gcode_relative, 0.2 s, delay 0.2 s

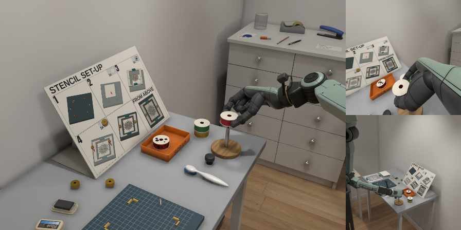R 393 -277 129, 69 33 -64, 43 -90 0, 31, tips 20 22 149, 20 90 150, 8 54 75, -13 51 68. Camera 422 639 658, 14 -85 -50, -99 -17 0

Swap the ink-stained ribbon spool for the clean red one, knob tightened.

G91 G1 X-0.2 Y0.0 Z-14.1 A0.0 B0.0 C0.0 S16.5
